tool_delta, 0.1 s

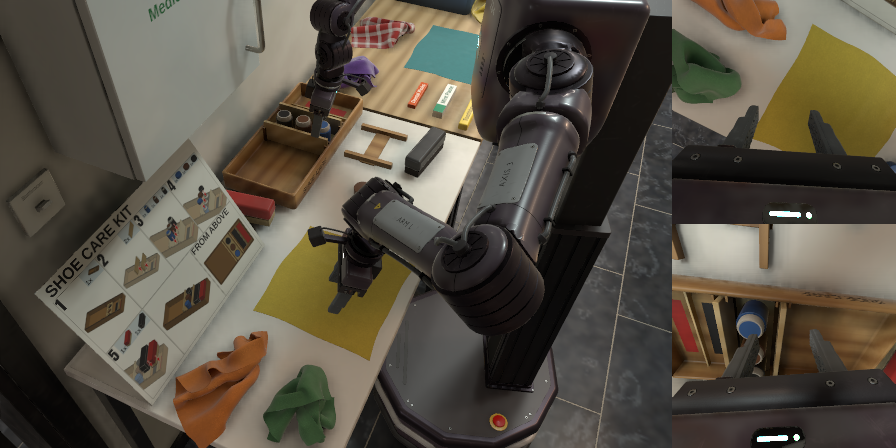R -41 911 1157, -17 98 4, -22 0 -98, 60. L 0 887 633, -34 94 0, 2 0 100, 59. Base. Camera 1781, 0 74 67, 100 0 0

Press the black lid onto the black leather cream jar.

R534523495498500492502 L500500500500500500500 B500500500
